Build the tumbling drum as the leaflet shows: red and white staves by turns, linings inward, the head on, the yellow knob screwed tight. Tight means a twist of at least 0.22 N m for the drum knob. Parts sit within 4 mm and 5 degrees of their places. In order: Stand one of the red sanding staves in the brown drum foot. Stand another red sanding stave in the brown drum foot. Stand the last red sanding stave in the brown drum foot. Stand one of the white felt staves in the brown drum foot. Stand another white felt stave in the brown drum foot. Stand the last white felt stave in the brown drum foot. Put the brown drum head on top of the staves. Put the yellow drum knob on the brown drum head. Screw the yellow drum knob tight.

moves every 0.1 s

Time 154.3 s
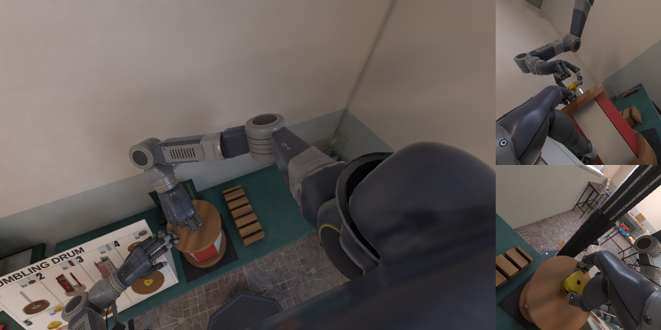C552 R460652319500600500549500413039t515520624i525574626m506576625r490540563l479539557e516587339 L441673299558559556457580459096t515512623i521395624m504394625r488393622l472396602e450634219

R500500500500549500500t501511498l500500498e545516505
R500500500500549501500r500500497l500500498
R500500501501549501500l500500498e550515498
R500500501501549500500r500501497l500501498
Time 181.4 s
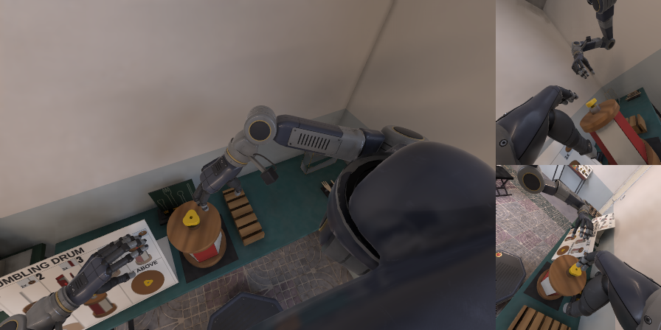C552 R485625321500600500408500460077t515501624i524593625m506593626r490540566l479539560e584586327 L429650287556563554455578456096t515512623i521396625m504394626r488393622l472396602e453634216

done
